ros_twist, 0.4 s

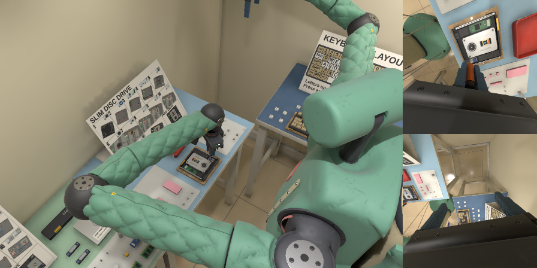R 543 -718 1225, 0 0 -100, 0 -100 0, 110. L 476 -186 903, -1 0 -100, 78 -62 0, 16. Camera 174 535 1978, 27 -57 -78, -90 -44 0

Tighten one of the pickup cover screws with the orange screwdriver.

right_twist: {linear: {x: 0.000, y: 0.000, z: 0.000}, angular: {x: 0.00, y: 0.00, z: 0.00}}
right_gripper: {position: 0.110}
left_twist: {linear: {x: -0.001, y: 0.000, z: 0.000}, angular: {x: 0.01, y: -0.01, z: 2.04}}
left_gripper: {position: 0.009}
